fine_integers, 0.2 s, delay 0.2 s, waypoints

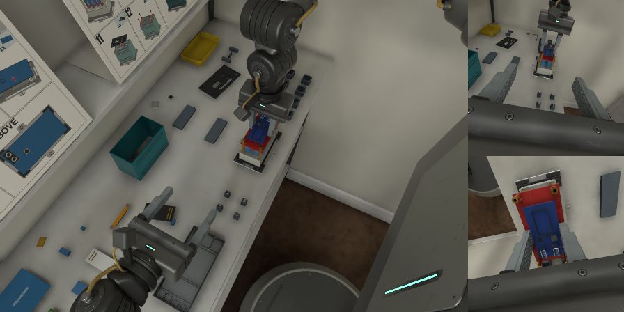R 430 -225 946, 0 0 -100, 99 13 0, 39. L 420 60 1037, 9 -97 -20, -100 -10 0, 82. Base. Camera 239 205 1585, 27 -43 -86, -83 -56 2
42992,-22504,94601,20733,23595,-57,3894,42021,5996,103687,14369,-13015,11682,8191,0,0,0

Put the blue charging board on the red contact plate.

42979,-22407,94346,20723,23582,-73,3004,41992,6011,103763,14305,-12932,11761,8191,-2,1,12
